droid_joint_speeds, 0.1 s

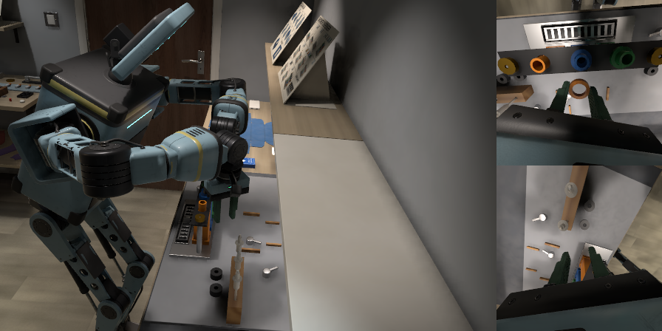R joints 133 42 -106 103 -76 84 106, 497 -207 207, 0 1 -100, -75 -67 0, 35. L joints 120 9 -93 96 96 -88 81, 435 -31 176, 0 0 -100, 10 99 0, 36. Torso joints 430. Base. Camera 692 -1065 831, -15 87 -47, 97 21 8

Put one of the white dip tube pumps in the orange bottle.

[-0.08, 0.24, -0.01, -0.44, -0.08, 0.10, -0.64, 0.65, 0.04, -0.45, 0.07, -0.24, 0.05, -0.03, 0.33, 0.76, -0.001, 0.000, 0.000, 0.00]
